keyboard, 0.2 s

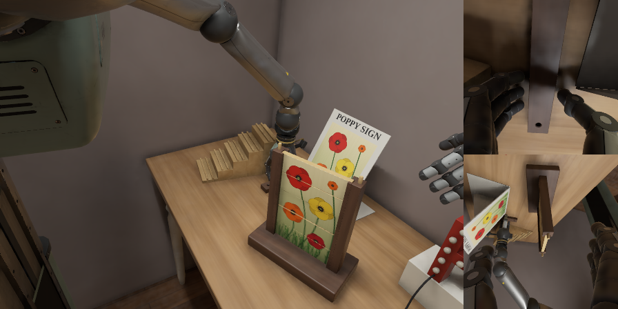R 351 269 414, -50 79 36, -58 0 -82, 126, tips 0 -75 145, 23 74 147, 0 74 147, -23 74 147. L 172 618 837, 0 100 0, 48 0 -88, 44, tips 0 32 145, 23 -30 146, 0 -30 146, -23 -30 147. Base. Camera 1399, 0 53 85, 100 0 0

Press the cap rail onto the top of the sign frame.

L> x6 thumb 0 0 1 index 0 2 1 middle 0 3 1 ring 0 3 1
